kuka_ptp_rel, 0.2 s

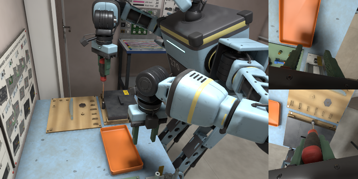R joints 134 15 -99 94 -70 85 47, 467 -17 1050, -1 1 -100, 49 -87 -1, 29. L joints 113 71 -88 126 -90 91 -35, 392 321 959, 0 0 -100, -100 1 0, 50. Torso joints 430. Base. Camera 599 758 1399, -30 -82 -48, -95 29 9

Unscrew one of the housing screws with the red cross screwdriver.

R: PTP_REL {A1 2.49, A2 -0.18, A3 -2.63, A4 0.38, A5 2.30, A6 -2.55, A7 25.25}
R: GRIP(0.1)
L: PTP_REL {A1 0.18, A2 0.06, A3 0.12, A4 0.06, A5 0.13, A6 0.12, A7 -0.01}
SET_torso({t1 -0.9})
